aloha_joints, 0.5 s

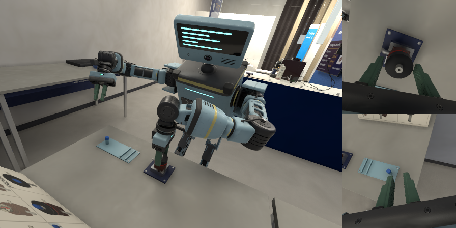R joints 116 69 -67 107 -86 67 1, 573 -312 197, 53 41 -74, 60 -80 -1, 19. L joints 116 17 -79 80 -95 99 167, 565 65 73, 1 -1 -100, 97 25 1, 59. Torso joints 374. Base. Camera 947 310 486, -77 -46 -44, -57 81 13
[2.033, 0.299, -1.382, 1.402, -1.653, 1.725, 2.914, 0.53, 2.022, 1.201, -1.168, 1.859, -1.502, 1.171, 0.025, 0.17, 0.374, 0.000, 0.000, 0.000]

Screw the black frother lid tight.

[2.033, 0.299, -1.383, 1.404, -1.655, 1.725, 2.897, 0.37, 2.022, 1.201, -1.168, 1.859, -1.502, 1.171, 0.025, 0.17, 0.374, 0.000, 0.000, 0.000]
